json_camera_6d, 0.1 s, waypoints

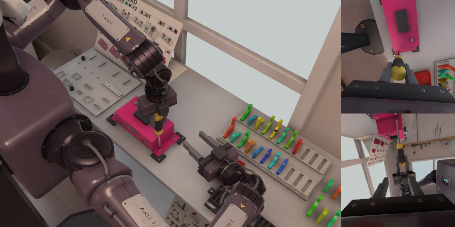R 71 79 971, -62 -57 54, -78 45 -43, 50. L -40 23 1069, 0 63 78, 87 -39 31, 31. Base. Camera 1038, 0 -63 -77
{"right": {"position": [0.071, 0.079, 0.971], "rotation": [0.002, 0.688, 0.726, -0.781, 0.455, -0.428], "gripper": 0.050}, "left": {"position": [-0.040, 0.023, 1.069], "rotation": [-0.498, -0.673, 0.547, 0.867, -0.386, 0.315], "gripper": 0.031}, "base": [0.000, 0.000, 0.000]}

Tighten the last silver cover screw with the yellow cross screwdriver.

{"right": {"position": [0.070, 0.079, 0.971], "rotation": [-0.002, 0.693, 0.721, -0.784, 0.447, -0.431], "gripper": 0.050}, "left": {"position": [-0.038, 0.023, 1.069], "rotation": [-0.847, -0.414, 0.334, 0.532, -0.655, 0.537], "gripper": 0.000}, "base": [0.000, 0.001, 0.000]}
